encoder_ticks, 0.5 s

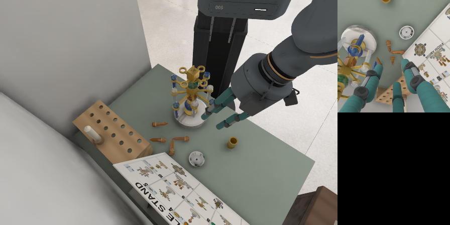R joints -69 72 42 96 -48 52 53, 529 7 244, 4 -40 -92, 70 66 -26, 42. Torso joints 874. Base. Camera 792 -32 706, -48 -17 -86, -21 97 -7
1265,2865,2521,3139,1498,2636,2654,42,874,0,0,2048

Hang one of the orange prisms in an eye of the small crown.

1194,2922,2763,3045,1271,2594,3000,42,874,0,0,2048
